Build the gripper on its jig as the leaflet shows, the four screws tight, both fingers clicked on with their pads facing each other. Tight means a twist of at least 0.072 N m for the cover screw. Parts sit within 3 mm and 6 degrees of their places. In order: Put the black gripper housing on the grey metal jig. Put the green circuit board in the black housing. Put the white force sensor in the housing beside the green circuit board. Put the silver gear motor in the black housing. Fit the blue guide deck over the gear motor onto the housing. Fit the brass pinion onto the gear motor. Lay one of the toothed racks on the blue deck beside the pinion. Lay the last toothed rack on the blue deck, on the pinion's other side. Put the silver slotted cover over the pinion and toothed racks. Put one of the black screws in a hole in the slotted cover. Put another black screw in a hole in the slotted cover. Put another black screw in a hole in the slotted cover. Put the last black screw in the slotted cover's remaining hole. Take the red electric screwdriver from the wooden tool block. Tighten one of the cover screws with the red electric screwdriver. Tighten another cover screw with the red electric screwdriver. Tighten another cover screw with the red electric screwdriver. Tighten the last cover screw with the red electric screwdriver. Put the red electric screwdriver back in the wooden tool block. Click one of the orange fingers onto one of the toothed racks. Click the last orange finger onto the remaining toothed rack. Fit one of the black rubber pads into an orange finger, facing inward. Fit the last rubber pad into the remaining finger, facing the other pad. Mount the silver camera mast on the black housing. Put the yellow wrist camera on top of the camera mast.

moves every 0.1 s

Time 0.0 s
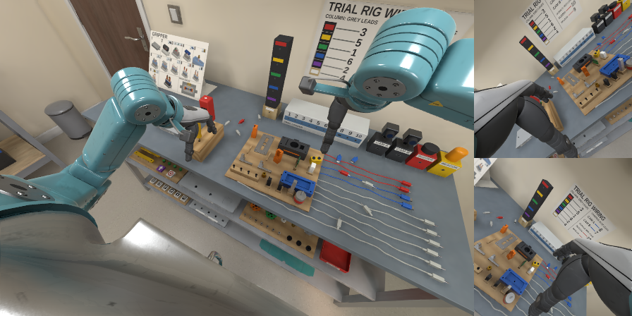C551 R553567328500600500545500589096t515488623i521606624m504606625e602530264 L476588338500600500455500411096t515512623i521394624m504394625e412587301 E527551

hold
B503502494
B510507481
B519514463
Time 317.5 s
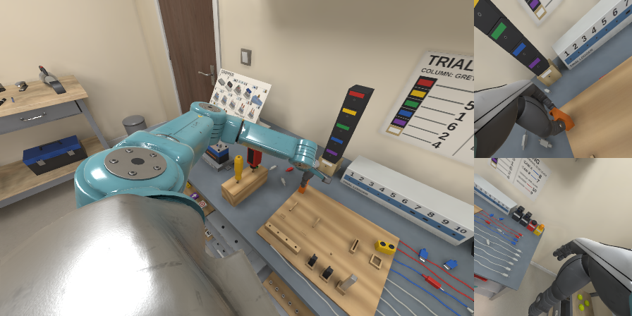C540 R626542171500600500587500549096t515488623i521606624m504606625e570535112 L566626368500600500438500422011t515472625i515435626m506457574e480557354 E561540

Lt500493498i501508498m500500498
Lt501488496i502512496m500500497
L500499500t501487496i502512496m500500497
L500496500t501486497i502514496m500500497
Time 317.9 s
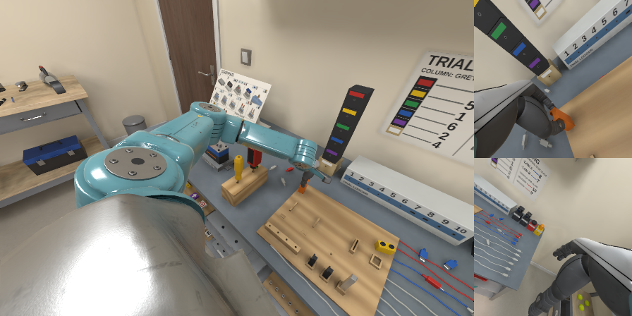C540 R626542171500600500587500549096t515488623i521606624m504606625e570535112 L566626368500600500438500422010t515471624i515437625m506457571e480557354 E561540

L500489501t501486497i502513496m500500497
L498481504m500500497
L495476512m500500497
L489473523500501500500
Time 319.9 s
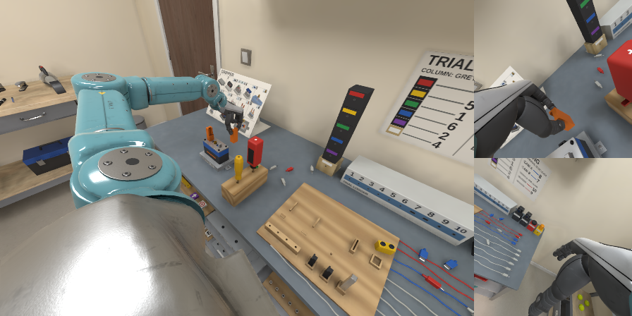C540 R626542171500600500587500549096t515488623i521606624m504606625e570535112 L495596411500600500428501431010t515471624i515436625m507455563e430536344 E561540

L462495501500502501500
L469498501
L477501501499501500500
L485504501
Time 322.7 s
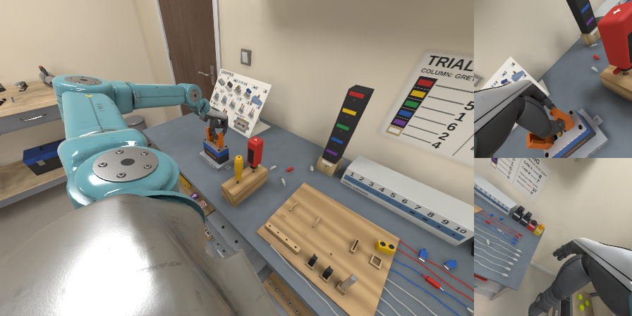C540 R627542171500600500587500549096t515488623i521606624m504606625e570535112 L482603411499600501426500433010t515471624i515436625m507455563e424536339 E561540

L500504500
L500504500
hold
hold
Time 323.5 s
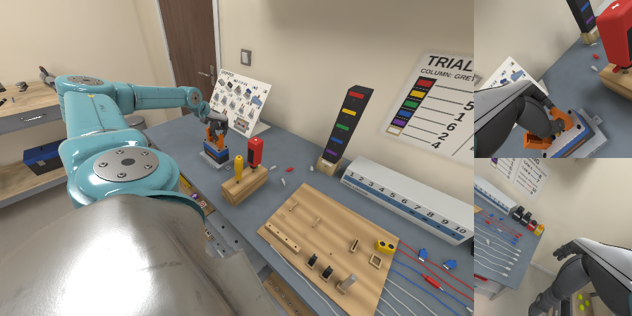C540 R627542171500600500587500549096t515488623i521606624m504606625e570536112 L482605411500600501426501433010t515470624i515437625m507455563e424536340 E561540

L499510500
L499511500
hold
hold
L499507500
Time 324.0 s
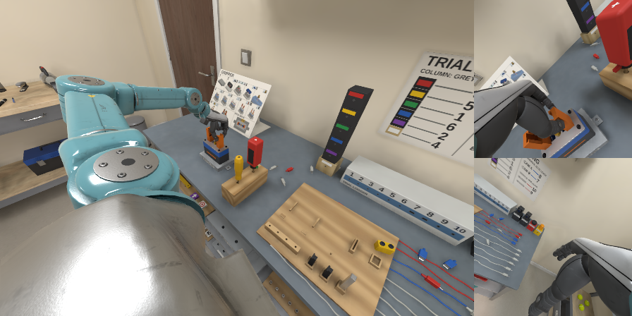C540 R627542171500600500587500549096t515488623i521606624m504606625e570536112 L482605412500600502426501433009t515470624i515437625m507455563e424536340 E561540

L499504500
L500502500
L500500500
L500498500
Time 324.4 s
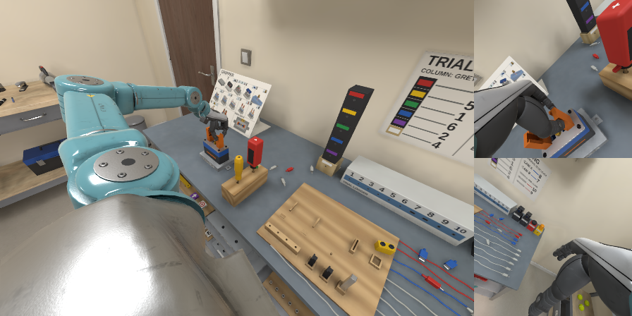C540 R627542171500600500587500549096t515488623i521606624m504606625e570535112 L482604411499600501426500433010t515471624i515437625m507455563e424536340 E561540

L500497500
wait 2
Lt502484495i503516495
Lt501495499i501505499
Lt500501500i500499500
L500498499t500501500
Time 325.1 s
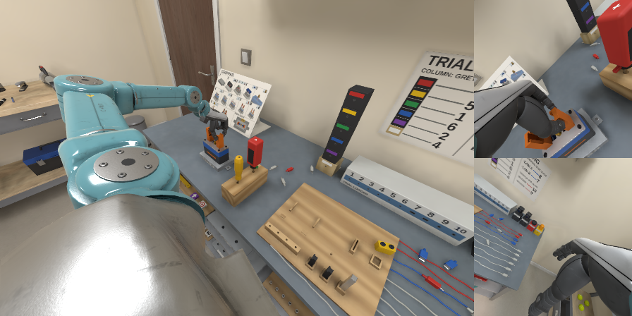C540 R627542171500600500587500549096t515488623i521606624m504606625e570535112 L482604411499600501426500433012t515472624i515435626m507455563e424536339 E561540

Lt500502500i500498500
Lt500502500i500498500
Lt500505500i500494500m500500502
Lm500501506
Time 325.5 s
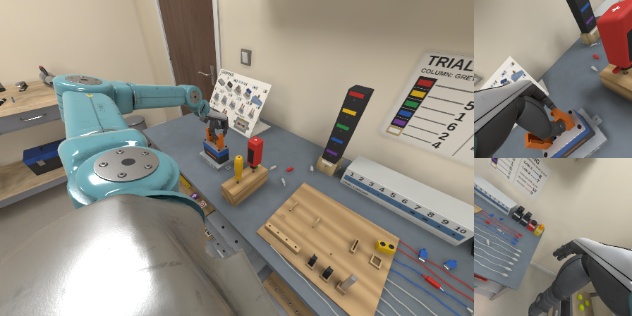C540 R627542171500600500587500549096t515488623i521606624m504606625e570535112 L482603411499600501426500433016t515474624i515432626m507455563e424536339 E561540

Li500497500m500502507
Lm500501507
L500499500m500500505
L500494500
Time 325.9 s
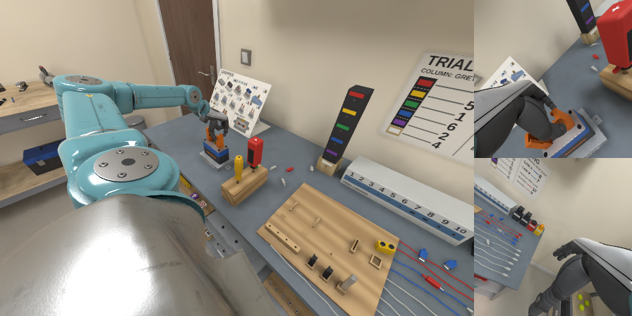C540 R627542171500600500587500549096t515488623i521606624m504606625e570535112 L482603411499600501426500433020t515478624i515429626m507457572e424536339 E561540

L500489500m500500502
L500486500m500500502
L500488500
L500492500
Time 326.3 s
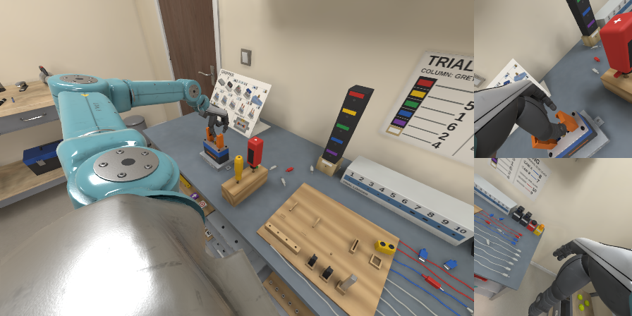C540 R627542171500600500587500549096t515488623i521606624m504606625e570535112 L482598411499600501426500433020t515478624i515429626m507457574e423535339 E561540

L500496500
hold
hold
hold
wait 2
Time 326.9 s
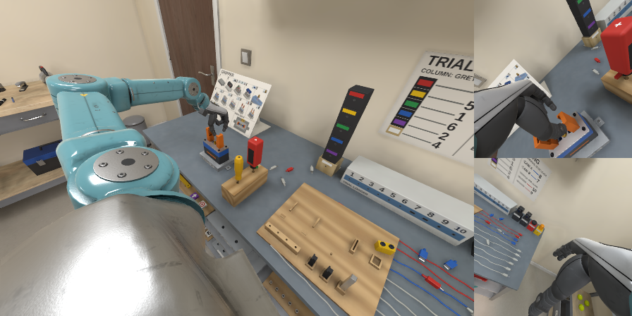C540 R627542171500600500587500549096t515488623i521606624m504606625e570535112 L482597411499600501426500433020t515478624i515429626m507457574e423535339 E561540

L501489499500506500500t500498500i500502500
L503478496500512500500t501493499i501508499m500499499
L506472491500516500500t500498500i500503500m499499500
L509472486500518500500t500496499i500505499
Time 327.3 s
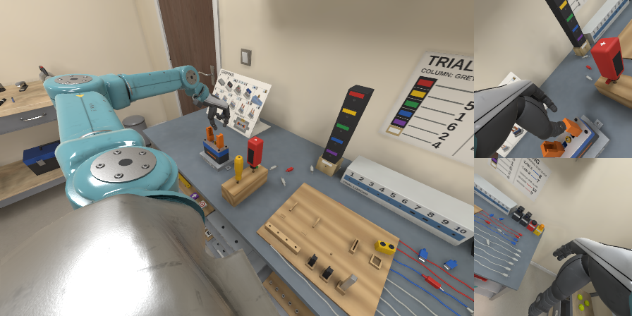C540 R627542171500600500587500549096t515488623i521606624m504606625e570535112 L484588408499600501415500447014t516474624i516434625m506456574e422535338 E561540

L512475481500519500500t500489498i501511497m500500498
L515478477500519500500t500499500i500502500m500501500
L516483474499519500500t500495499i500505499m500500499
L517487473499520500500t500505501i499493501m500500501
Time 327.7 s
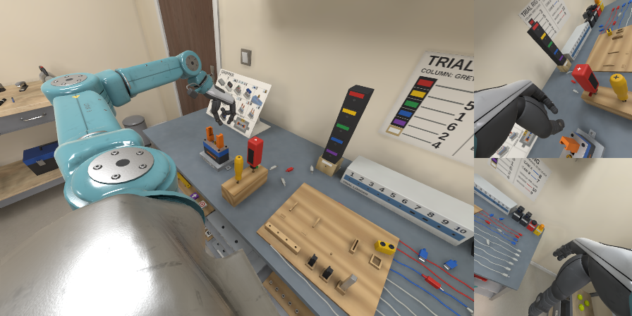C540 R627542171500600500587500549096t515488623i521606624m504606625e570535112 L490580398500600501404500473006t516469623i516439624m506457573e422535338 E561540

L519490472499520500500i499495501
L520493471499519500500m500500501
L519495470500519500500
L519496470500519500500i500499500e505504504
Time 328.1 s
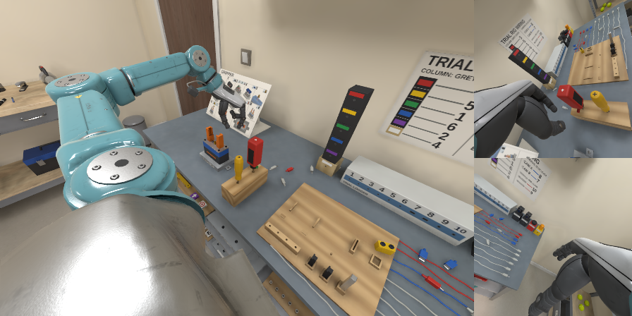C540 R627542171500600500587500549096t515488623i521606624m504606625e570535112 L498577386500600502400500502012t516472624i515434625m506456574e423535339 E561540

L519497470499519500500e507505506
L520498470499519500500
L520499470499520500500
L519501470499520500500
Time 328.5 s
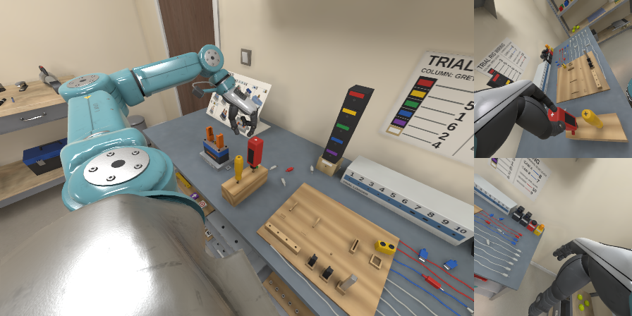C540 R627542171500600500587500549096t515488623i521606624m504606625e570535112 L505576375500600501404500527013t515473624i515434625m506456574e427537342 E561540

L519500470499519500500
L519501470500519500500
L520501470500519500500
L519502470499519500500
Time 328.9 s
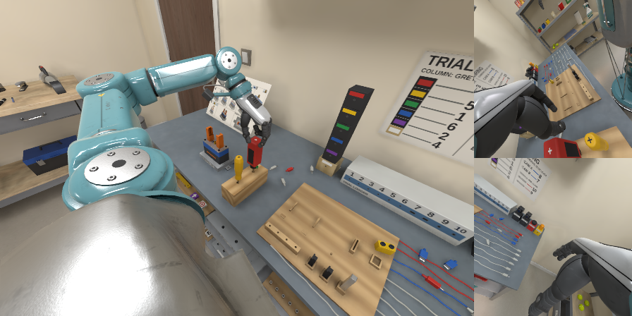C540 R627542171500600500587500549096t515488623i521606624m504606625e570535112 L515576361500600501417500555013t515473624i515434625m506456574e432537346 E561540

L519502471499519500500
L519503471500520500500
L519503470500519500500
L520503470500519500500
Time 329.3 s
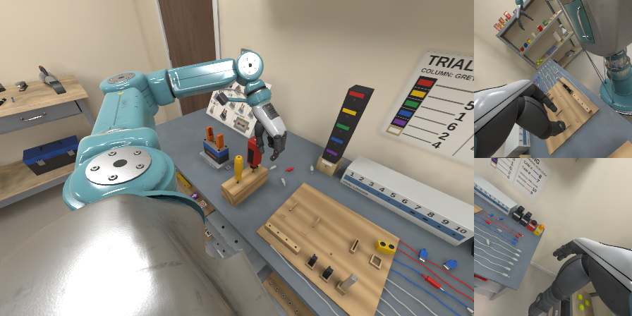C540 R627542171500600500587500549096t515488623i521606624m504606625e570535112 L522577349500600501433500574013t515473624i515434625m506456574e441538350 E561540

L519504470500519500500
L519506470499519500500
L519507471499519500500
L519507471500520500500
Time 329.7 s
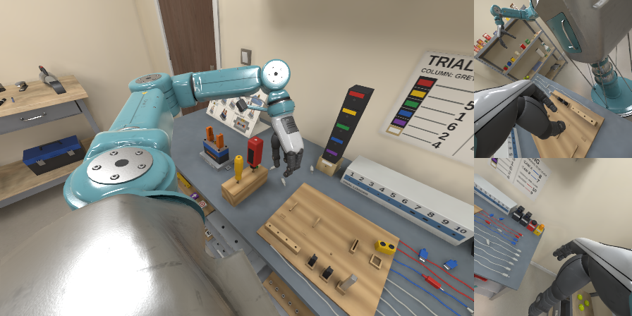C540 R627542171500600500587500549096t515488623i521606624m504606625e570535112 L531580335500600500460500592013t515473624i515434625m506456574e453539354 E561540

L519509471500519500500e534501507
L519510471500519500500e535501505
L519510472500519500500
L518512472499519500500
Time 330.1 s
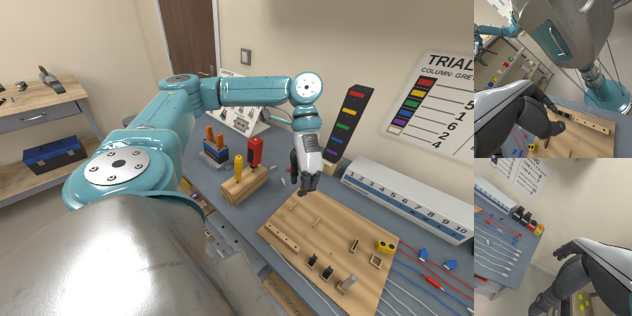C540 R626541171500600500587500549096t515488623i521606624m504606625e570535112 L539584323500600500488500599013t515473624i515434625m506456574e468540357 E561540

L517515473499519500500
L517516473500519500500
L516518474500519500500
L515521476500519500500
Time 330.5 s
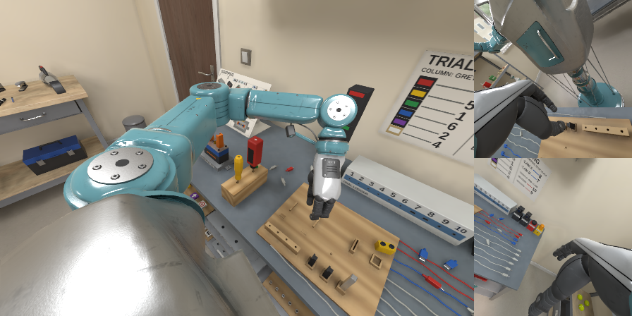C540 R626542171500600500587500549096t515488623i521606624m504606625e570535112 L546591312500600500516500599013t515473624i515434625m506456574e484544356 E561540

L515523478500519500500
L514525479500519499500
L512528481500519499500e532510487
L510530484500519500500
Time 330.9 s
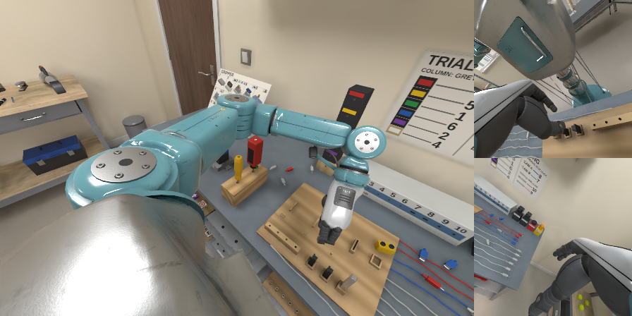C540 R626542171500600500587500549096t515488623i521606624m504606625e570536112 L552603304500600500543500590013t515473624i515434625m506456574e499550351 E561540

L508531488500519500500
L506532491500519500500
L504530494501517500500
L502526496501514499500
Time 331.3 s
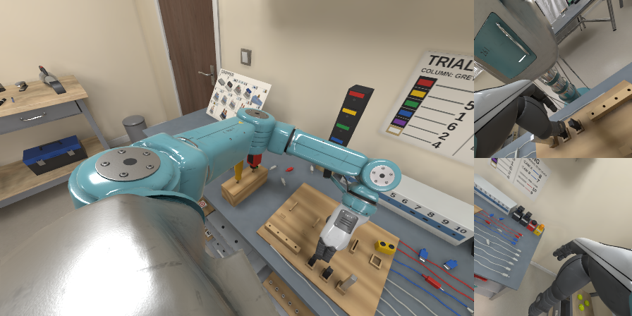C540 R626542171500600500587500549096t515488623i521606624m504606625e570535112 L554616300499600500565500576013t515473624i515434625m506456574e509556344 E561540

L501519498500509499500
L501512499500504500500
L500507499
L500504499
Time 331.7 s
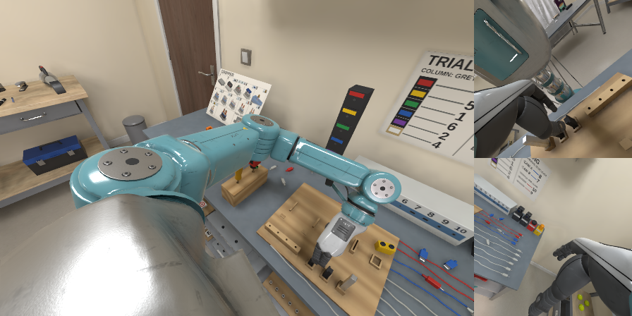C540 R626542171500600500587500549096t515488623i521606624m504606625e570535112 L554621299499600500570500572013t515473624i515434625m506456574e512559342 E561540

L500501500500500499500
hold
hold
hold
hold
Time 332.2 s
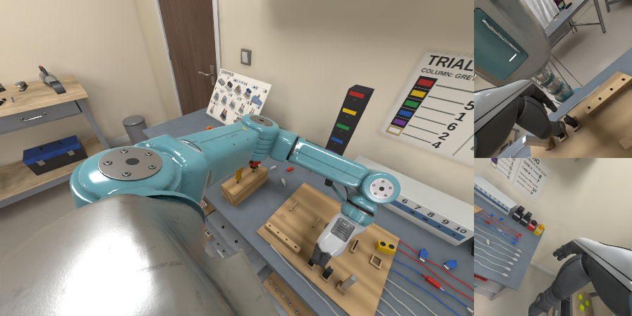C540 R626542171500600500587500549096t515488623i521606624m504606625e570535112 L554621299500600500570500572013t515473624i515434625m506456574e512559342 E561540

L500506501500501500500
L500512502
L500515501500501500500
L500514500e503503497
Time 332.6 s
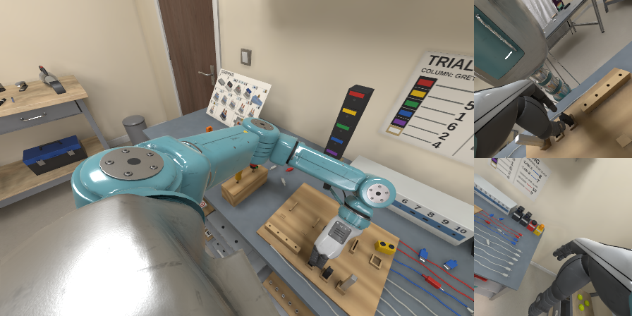C540 R626542171500600500587500549096t515488623i521606624m504606625e570535112 L554626300500600500571500571013t515473624i515434625m506456574e512561341 E561540

L500512500
L501509500
L500506500
hold
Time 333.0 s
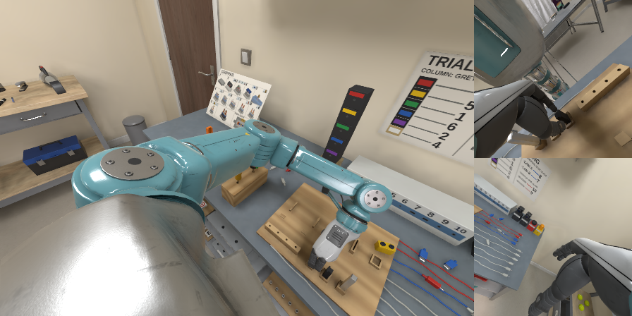C540 R627542171500600500587500549096t515488623i521606624m504606625e570535112 L554629300500600500571500571013t515473624i515434625m506456574e513562340 E561540

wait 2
Lt500496500i500504500
hold
Li500505500
Lt499497500i500505500
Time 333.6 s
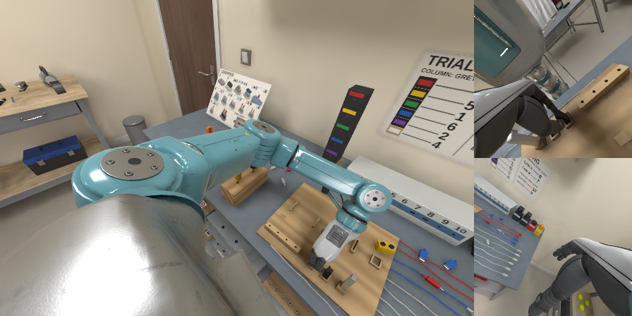C540 R627542171500600500587500549096t515488623i521606624m504606625e570535112 L554629300500600500571500571007t516469624i515437625m506456574e512562341 E561540

Lt499497500i500505500
Lt500497500i501505500
Lt500497500i501505500
Lt500497500i501505500
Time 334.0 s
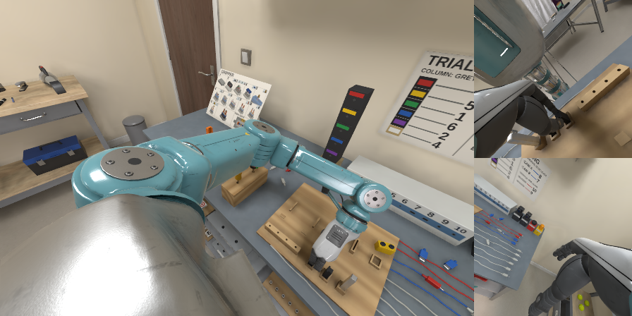C540 R627542171500600500587500549096t515488623i521606624m504606625e570535112 L554629300500600500571500571002t515467624i516442626m506456574e512562341 E561540

Lt500498500i500503499
Lt501494498i501506497m500500498
Lt501490497i501510496m500500497
Lm500500497
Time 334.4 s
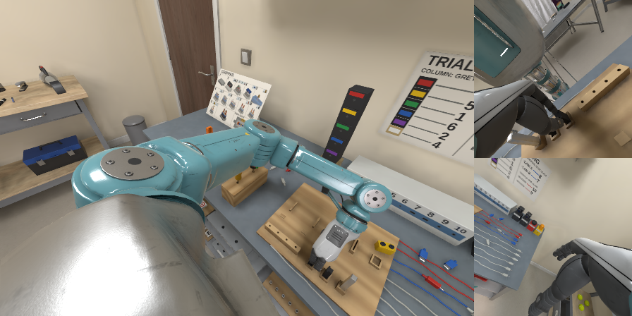C540 R627542171500600500587500549096t515488623i521606624m504606625e570535112 L554629300500600500571500571001t515466624i516444625m506456573e512562341 E561540

L500499500t501492498i501508498m500500497
L500497500t501495499i501505499m500500497
L500493500t501496499i501504499m500500497
L500489500m500500497
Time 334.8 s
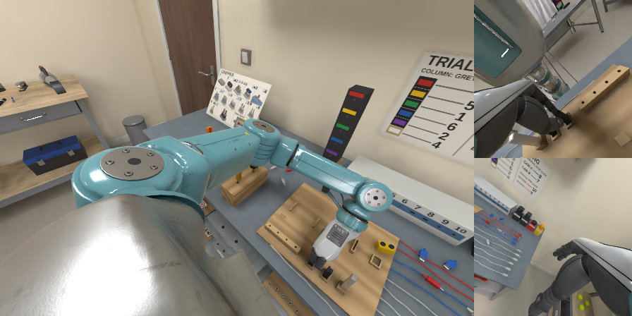C540 R627542171500600500587500549096t515488623i521606624m504606625e570535112 L554628300500600500571500571001t515466624i516444626m506456569e512561341 E561540

L500484500
L500479501
L499473502500496500500
L498467503500489500500
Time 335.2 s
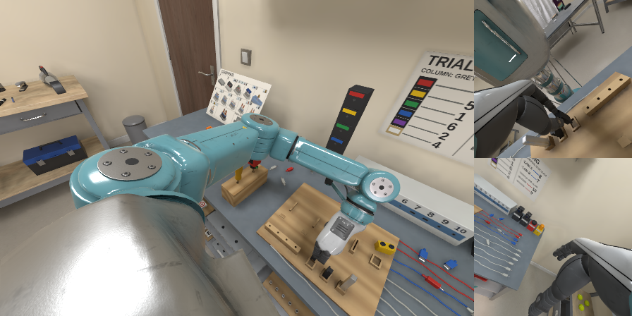C540 R627542171500600500587500549096t515488623i521606624m504606625e570535112 L554620300501600500570500571001t515466624i516444626m506456567e511558343 E561540

L496465505500484501500e485482514
L496465507500482501500
L494466509500481500500
L493467510499481500500
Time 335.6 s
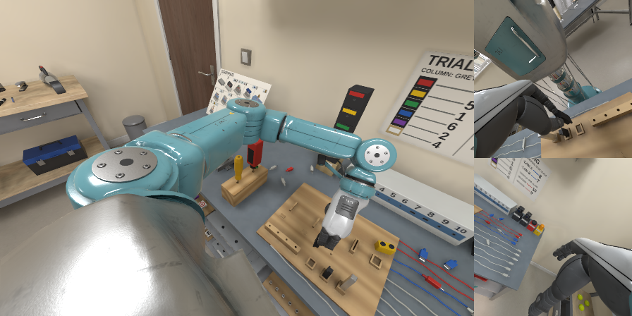C540 R626542171500600500587500549096t515488623i521606624m504606625e570535112 L552604303500600501549499587001t515466624i516444626m506456567e503551349 E561540

L491468513499481500500
L490469516500480500500
L489471518500480500500
L487473520499481501500t500494498i500505498
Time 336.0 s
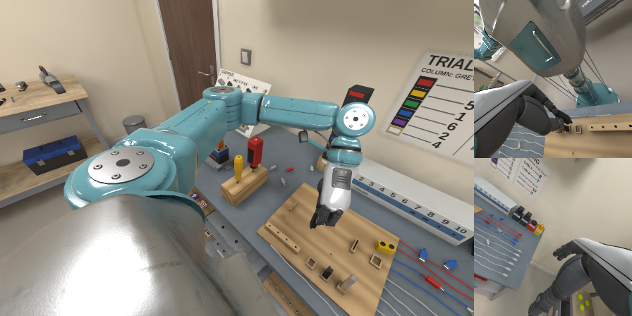C540 R626542171500600500587500549096t515488623i521606624m504606625e570535112 L549592308501600501525499597001t515466624i516444626m506456567e490545354 E561540

L486475522499481501500t500495499i500504499m500500499e465486508
L485477523500481500500i500504498
L484480525500481500500t501496499
L483482526500481500500t501495498i501505498
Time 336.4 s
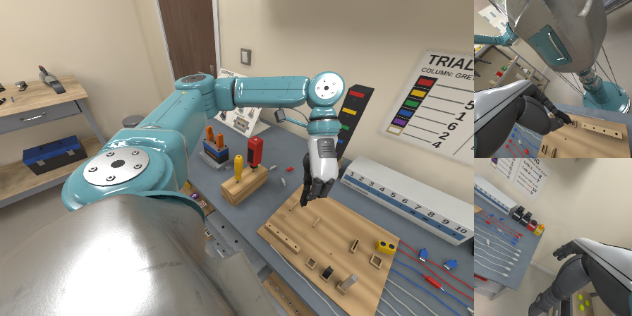C540 R626541171500600500587500549096t515488623i521606624m504606625e570535112 L543581318501600500497500600001t515466624i516444625m506456566e475540357 E561540

L482484527500481500500t501493498i501506498m500500499
L482485527500481501500i501507498m500499498
L482486528500481501500t501494498i501506498
L481489529500481500500t501495499i501505499
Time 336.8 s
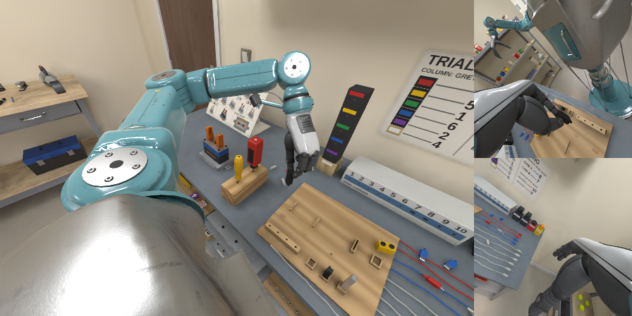C540 R626541171500600500587500549096t515488623i521606624m504606625e570535112 L534574331500600500466500594001t515465624i516444625m506455565e460538356 E561540

L481491529500481500500t501496499i501504499m500500501
L481491529500481500500m500501501
L481492530500481500500t500496499m500501502
L481494530500481500500
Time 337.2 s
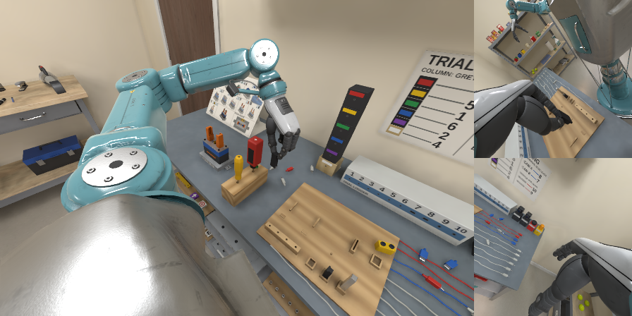C540 R626541171500600500587500549096t515488623i521606624m504606625e570535112 L526570343500600500441500581001t516466624i516443626m506456566e446537352 E561540

L480495530500481501500
L480496530500481501500
L480497530501481500500
L480498530501481500500
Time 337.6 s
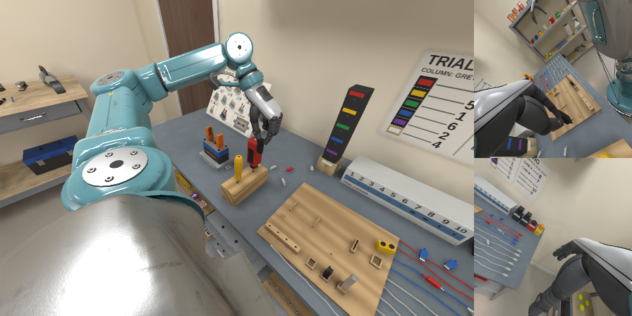C540 R626541171500600500587500549096t515488623i521606624m504606625e570535112 L517568356500600500421500561001t515466624i516443626m506456567e436537348 E561540

L480498531500480500500
L481498531500480500500
L481499530500481500500
L480500530501481500500e488502493
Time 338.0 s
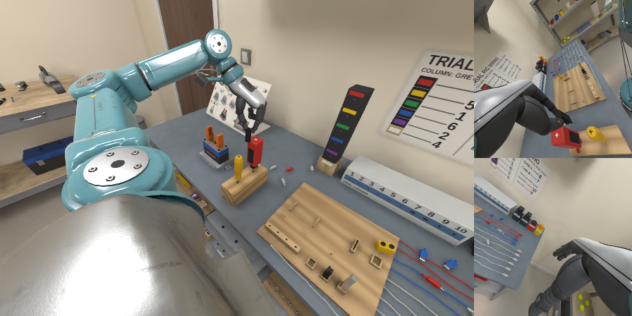C540 R626541171500600500587500549096t515488623i521606624m504606625e570535112 L509568369500600500407500536001t515466624i516443626m506456567e429536344 E561540

L480500530501481500500
L480500530500481500500
L480502530500481501500
L481503531500481500500
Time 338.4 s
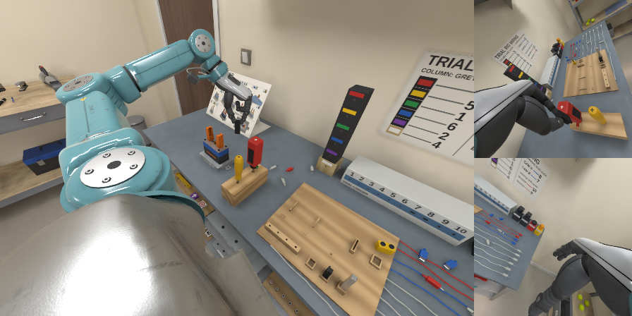C540 R626542171500600500587500549096t515488623i521606624m504606625e570535112 L500568382500600500400500508001t515466624i516443626m506456567e426537341 E561540

L480503531501481500500
L480504530501480500500
L481505529501480500500t501495499
L481507529500481500500t501496499
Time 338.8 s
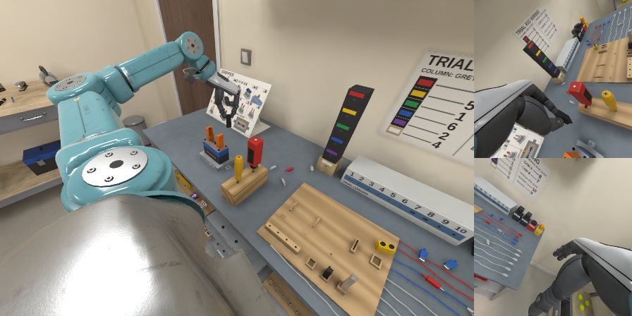C540 R626542171500600500587500549096t515488623i521606624m504606625e570535112 L492570395500600500402500480001t515466624i516443626m506456567e423536339 E561540

L481510529500481500500
L481512529501481500500
L482516527501481500500
L484520524501481500500t501494498i501506498e499502500
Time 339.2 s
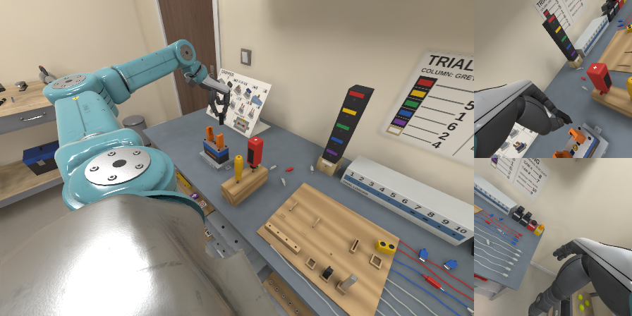C540 R626542171500600500587500549096t515488623i521606624m504606625e570535112 L484575407501600500412501453001t516466624i516443626m506456567e423536339 E561540

L488523519500482501500t501493498i501507498m500500499e499503499
L492523513500484500500t501492497i501508497m500499498
L495520508501489500500t501491498i501509497m500500497
L497515504501494500500t501493498i501508497m500499497
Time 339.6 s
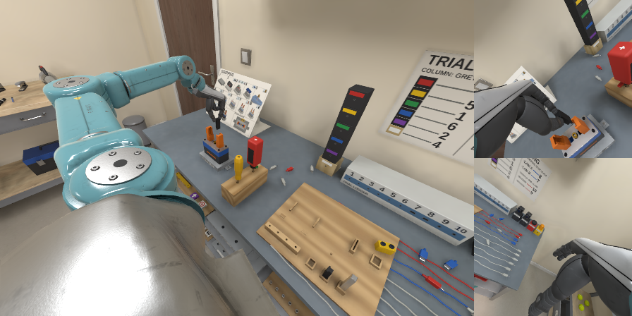C540 R626542171500600500587500549096t515488623i521606624m504606625e570535112 L480584413500600500424500435001t516465624i516444625m506455565e422536338 E561540

L498509502500497500500t500496499i500504499m500500499
L500505500500499500500m500500501
Lm500501502
L500501500t501496499m500500502
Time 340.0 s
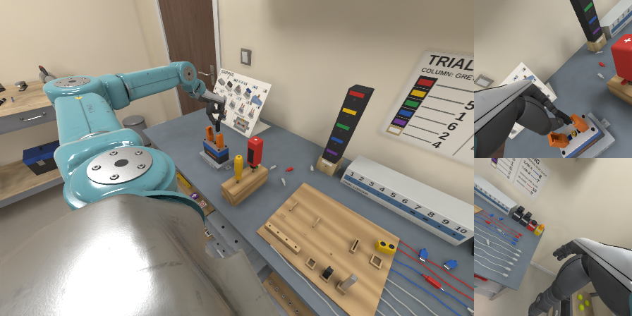C540 R626542171500600500587500549096t515488623i521606624m504606625e570535112 L480587413500600500426500433001t515465624i516443626m506456565e422536338 E561540

Lm500500502
hold
hold
hold
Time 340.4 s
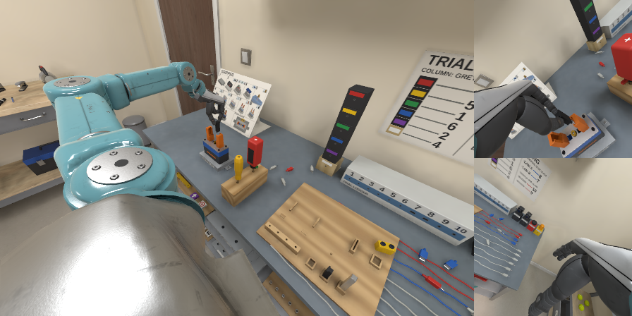C540 R626542171500600500587500549096t515488623i521606624m504606625e570535112 L479587413500600500426500433001t516466624i516443626m506456566e422536338 E561540

L500502500500500499500
L500504500
L500506500500501498500
L500506500500501498500
